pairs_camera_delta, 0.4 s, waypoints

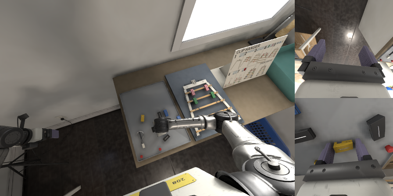R 74 212 749, 0 37 93, 33 88 -34, 60. L -518 202 553, 0 36 93, 95 -29 11, 94. Base. Head -18 69. Camera 800, 0 -36 -93

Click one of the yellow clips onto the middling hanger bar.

R: position x=-1 y=+2 z=+5 rotation rx=+0.0 ry=-0.2 rz=+0.1 grip=-13 | L: position x=+0 y=+0 z=+0 | base forward=+0 left=+0 turn_left=+0.0
